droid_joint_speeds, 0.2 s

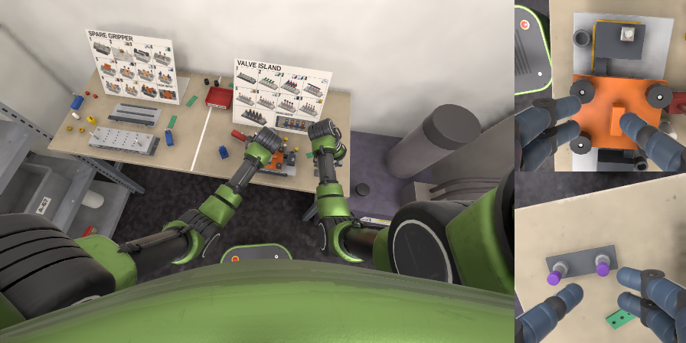R joints 4 5 86 -39 -101 -79, 471 -319 102, 0 0 -100, 34 94 0, 28, tips 0 -23 146, 12 22 147, -12 21 147. L joints -37 14 79 -17 -57 -154, 522 -81 125, -1 1 -100, 96 -27 -1, 32, tips 0 25 146, 12 -24 146, -12 -24 147. Torso joints 844. Base. Head -4 67. Camera 93 -6 965, 39 -3 -92, -7 -100 0

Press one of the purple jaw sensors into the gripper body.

[0.01, 0.04, -0.28, 0.02, 0.21, 0.11, 0.78, 0.000, 0.000, 0.000, 0.000, 0.000, 0.000, 0.000, 0.000, 0.000, 0.00, 0.00, 0.00, 0.00, 0.00, 0.00, 0.75, 0.000, 0.000, 0.000, 0.000, 0.000, 0.000, 0.000, 0.000, 0.000, 0.000, 0.000, 0.000, 0.00, 0.00, 0.00]
